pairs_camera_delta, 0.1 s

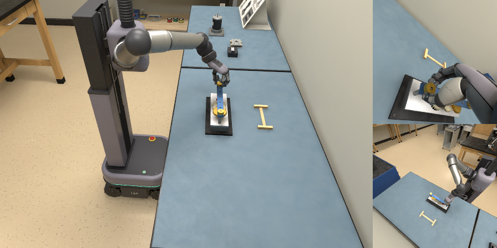R 146 -178 1206, 0 75 66, 87 32 -36, 21, tips 13 22 105, 20 55 105, 6 55 105, -8 34 56. Base. Camera 770, 0 -75 -66

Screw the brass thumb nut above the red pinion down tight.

position x=+0 y=+1 z=+0 rotation rx=+0.0 ry=+12.9 rz=+11.8 grip=-16 thumb thumb_x=+1 thumb_y=+10 thumb_z=-3 index index_x=-1 index_y=-2 index_z=-1 middle middle_x=+0 middle_y=-3 middle_z=-2 ring ring_x=+0 ring_y=+0 ring_z=-2 | base forward=+0 left=+0 turn_left=+0.0
